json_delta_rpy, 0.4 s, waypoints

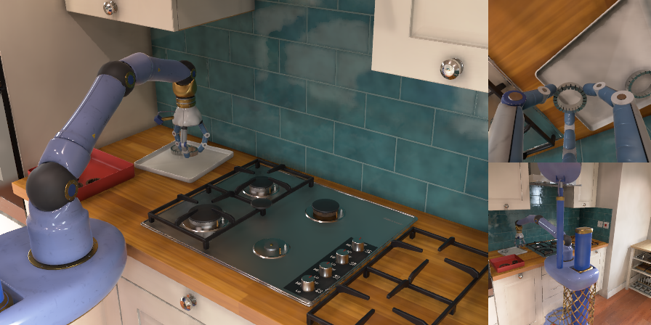R 648 183 76, 0 0 -100, 86 50 0, 47, tips 0 -31 146, 28 16 146, -27 16 146. Base. Camera -596 -1188 882, 67 61 -42, 66 -75 -3

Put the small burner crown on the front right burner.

{"arm": {"position": {"x": 0.1, "y": -0.8, "z": 0.3}, "rotation": {"roll": 0.1, "pitch": 0.0, "yaw": 0.0}, "grip": 0.23, "thumb": {"thumb_x": 0.0, "thumb_y": 6.4, "thumb_z": -1.7}, "index": {"index_x": -10.2, "index_y": -5.4, "index_z": -3.4}, "middle": {"middle_x": 8.9, "middle_y": -5.3, "middle_z": -2.9}}, "base": {"forward": 0.0, "left": -81.7, "turn_left": 0.0}}
